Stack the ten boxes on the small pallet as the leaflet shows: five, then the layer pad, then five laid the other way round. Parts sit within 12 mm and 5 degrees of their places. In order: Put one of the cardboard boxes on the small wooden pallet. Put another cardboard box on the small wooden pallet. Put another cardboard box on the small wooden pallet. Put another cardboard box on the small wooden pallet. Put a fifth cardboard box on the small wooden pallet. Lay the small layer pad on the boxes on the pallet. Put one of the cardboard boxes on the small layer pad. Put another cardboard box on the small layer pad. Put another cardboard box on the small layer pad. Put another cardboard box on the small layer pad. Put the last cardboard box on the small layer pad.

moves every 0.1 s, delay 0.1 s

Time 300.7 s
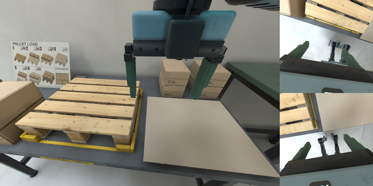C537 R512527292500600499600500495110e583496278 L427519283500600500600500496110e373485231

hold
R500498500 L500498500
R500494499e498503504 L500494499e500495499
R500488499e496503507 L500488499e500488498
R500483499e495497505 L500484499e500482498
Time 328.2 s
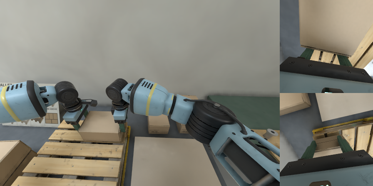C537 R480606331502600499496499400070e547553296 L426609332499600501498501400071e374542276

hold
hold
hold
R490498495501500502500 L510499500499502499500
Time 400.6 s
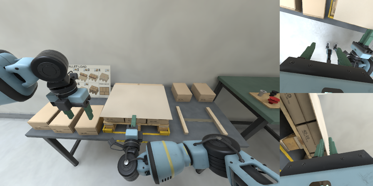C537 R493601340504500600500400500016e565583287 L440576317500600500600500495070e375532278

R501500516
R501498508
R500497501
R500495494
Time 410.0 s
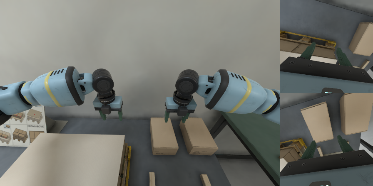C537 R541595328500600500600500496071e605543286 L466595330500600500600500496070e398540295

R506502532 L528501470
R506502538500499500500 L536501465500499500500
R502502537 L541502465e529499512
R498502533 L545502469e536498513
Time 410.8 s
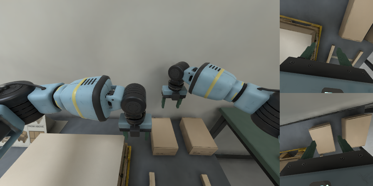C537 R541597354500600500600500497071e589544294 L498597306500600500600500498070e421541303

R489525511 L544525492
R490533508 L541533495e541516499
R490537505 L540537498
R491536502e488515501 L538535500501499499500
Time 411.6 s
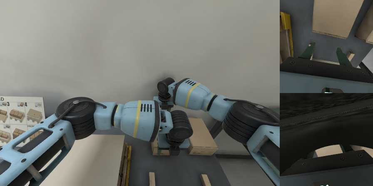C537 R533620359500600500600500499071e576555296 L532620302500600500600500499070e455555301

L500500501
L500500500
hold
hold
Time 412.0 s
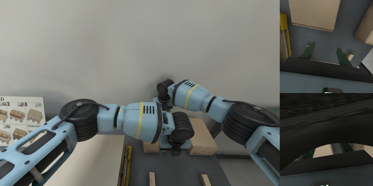C537 R533621360500600500600500499071e576556296 L533621302500600500600500499070e456556300

R497501504504500500500 L496501500
R494502508510501500500 L491502500500501500500
R491503511514502499500 L487503501
R490504513517502499500 L485504501500501500500
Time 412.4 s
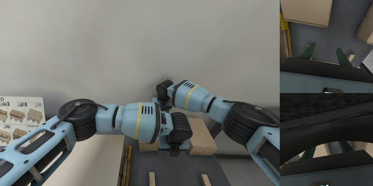C537 R532622361500600507600500499071e577556296 L531622302500600500600500498070e454556301

R490507513517501500500 L486505501500502500500
R491510511514501500500 L488508501
R494514506509501500500 L492513500
R497518500505500500500e500506499 L496517500e499505499
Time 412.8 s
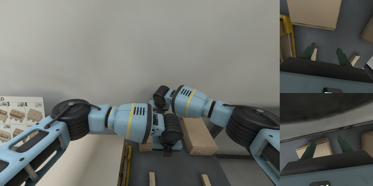C537 R528625367502595530600500496071e579558295 L525624303501600500600499496070e449557302

R499516492 L499519500
R500518484 L500520501
R500518478 L500520501
R501519478496499497500 L500516501
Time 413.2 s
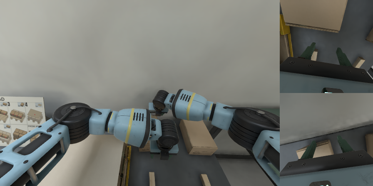C537 R526627365499593537600503495071e583559294 L524634303500600500600500496070e449562301

R502522486492499497500 L500510501
R503525493487499496500 L500504501
R503529495482498496500
R504533494479498495500 L500501502
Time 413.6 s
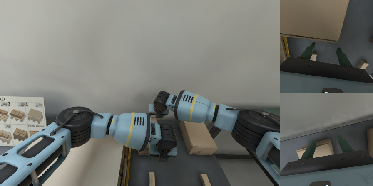C537 R526627362497595531600505495071e583560295 L524637303501600501600500496070e449564301

R504536493479499494500
R504539491481499494500 L500501504
R504539487487499493500 L501501508
R500502503501500499500 L500501502
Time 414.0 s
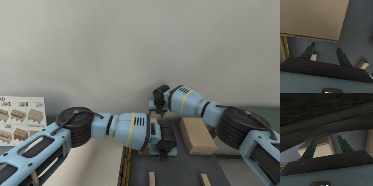C537 R526628363493600506600508495071e571561297 L524638304500600501600500496070e449564301

hold
L500499499
hold
hold
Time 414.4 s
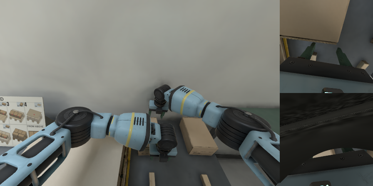C537 R525629362492599508600508495071e572561295 L524637302501600500600500496070e449564300

R501497501 L500491500
R502494501 L501481499
R505490498499499499500 L506472499
R509487495497498497500 L511469499500499500500
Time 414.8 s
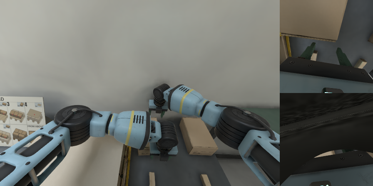C537 R526627363494599508600507495071e572560296 L524633302501600500600499496070e448562301

R507487493495497495500 L511474499500497501500e510484501
R499489492494496495500 L505484500499496501500
R479494495496495496500 L486492501499496500500
R461499499499496498500 L469498502500496500500
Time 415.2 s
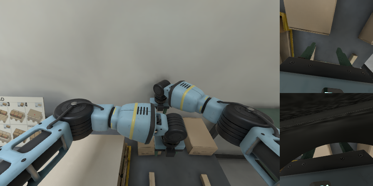C537 R528622360499600502600501500071e571557297 L527622302500600500600500500070e451556301

R457500500500496499500 L465500502500496500500
R467500500500497500500 L472501501500497500500
R483500501 L486500500
hold
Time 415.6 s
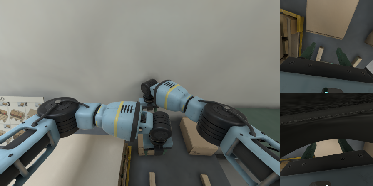C537 R511621360501600501600499506071e554557297 L514622303500600500600500506070e438556303

R500501500500500500500
hold
R500501500 L499501500
R500501502504500500500e510497501 L499502500
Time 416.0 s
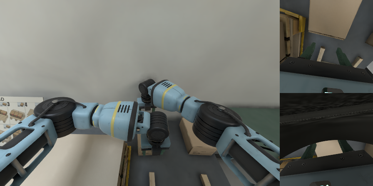C537 R510621360501600501600499506071e553557297 L514622303500600500600500506070e438556303

R501503505510500500500 Le500499500
R501504506514501501500 L499503500
R501505507517501502500 L499504501500501500500
R501507507517500501500 L498506501
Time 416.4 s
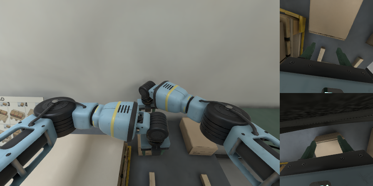C537 R511623362501599517600499505071e564557297 L513623303500600500600500505070e437556303

R500509505514500501500 L499507500
R499515502509500501500 L499512500
R500519499504500501500 L500517500500501500500
R500516494 L500520500
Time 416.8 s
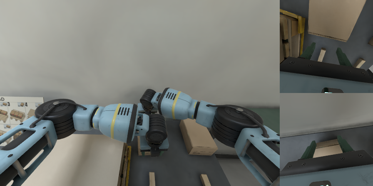C537 R511628364499594534600499504071e568560296 L513627303500600500600500504070e437559302

R501508491 L500520500e502508498
R501507489 L500519500e502507499
R501507490 L500517500
R501509495495500499500 L500511500
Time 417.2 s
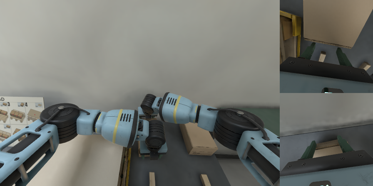C537 R511630361499594535600500504071e570561296 L513635303500600500600500504070e438562302

R500512499490500499500 L500504500
R500513500486500499500 L500501500
R500513499483500499500
R501512498483500499500
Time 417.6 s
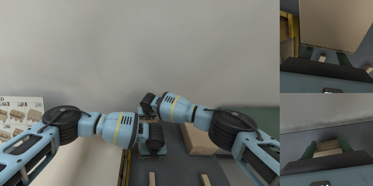C537 R511633360500597523600499504071e565563296 L513637303500600500600500504070e438563301

R501514498485501498500 L500501502
R502513496490501497500 L500501506
R502513494495501498500 L500501509
R502512491 L500501511
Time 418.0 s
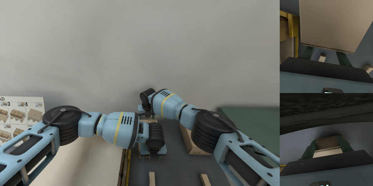C537 R511635360499600502600501505071e552563296 L513637304500600500600500504070e439563302

R502512488 L500501511
R502512488 L500501511
hold
R500512489
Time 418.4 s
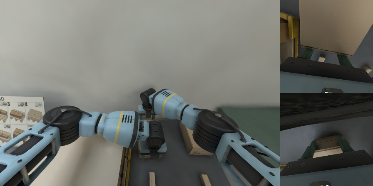C537 R512634359499600502600501504071e554563296 L513637305500600499600501505071e439564301

hold
R500511489 L500500511
R500504488e506498501 L500496511
R500494487 L500490510
R496476484 L498474506501500499500
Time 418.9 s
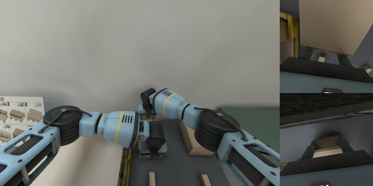C537 R512634358499600501600501503071e555563296 L513637304500600499600500505071e439564301

R492458480499497498500 L496459502501499500500
R490451475 L496450497501498500500e493471506
R490450471498497499500 L496447493501498501500e494469505
R490450470498496500500 L496447492501498501500e495470504
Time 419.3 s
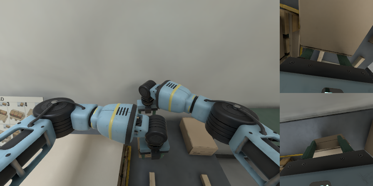C537 R510617352501600502600499506071e563555297 L513621299501600499600499507071e437556303

R490449470 L496447492501498501500e496470503
R490450469498497499500 L496447492500498500500e495472502
R490449470498497499500e506472500 L496447492500498500500e497471500
R491457472497497499500e503476499 L496455495
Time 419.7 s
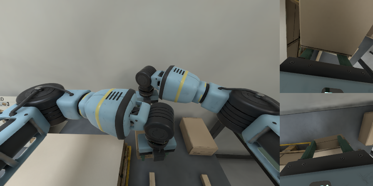C537 R506593342500600502599499510071e569542298 L511596289500600500599500511071e435541304

R493466476e502482499 L497465498500499500500
R495481482498498500500 L498479503
R497492487 L499490509
hold
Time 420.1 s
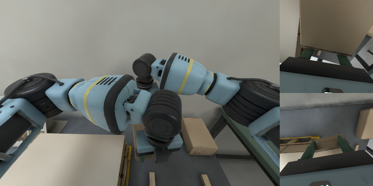C537 R505584339500600502599499512071e570537298 L510587286500600499599500513071e436536304

hold
hold
hold
B498504508
B494511524
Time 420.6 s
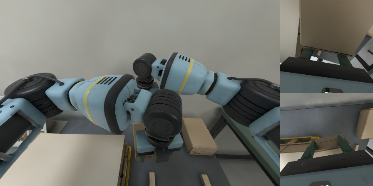C537 R505584339500600502599500512071e570537298 L510587286500600499599500513071e436536304

B489519541
R493497488 B485525555
B483529562
L498497510501500500500 B483529563
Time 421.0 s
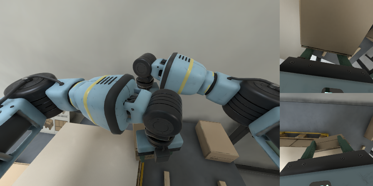C537 R505584339500600502599500512071e574537297 L510587286500600499599500513071e440536306

B484526557
L500497511 B487521546
B492514531
B497506514
